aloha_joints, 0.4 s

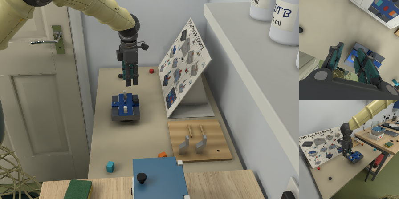R joints 136 5 42 99 -38 -54 49, 702 80 74, 0 0 -100, 10 -99 0, 42. Torso joints 556. Camera 578 -1078 774, 14 81 -57, 98 -18 0
[2.379, 0.080, 0.725, 1.722, -0.666, -0.950, 0.859, 0.37, 0.556]

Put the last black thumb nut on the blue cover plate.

[2.290, -0.001, 0.887, 1.608, -0.739, -1.044, 0.514, 0.37, 0.555]
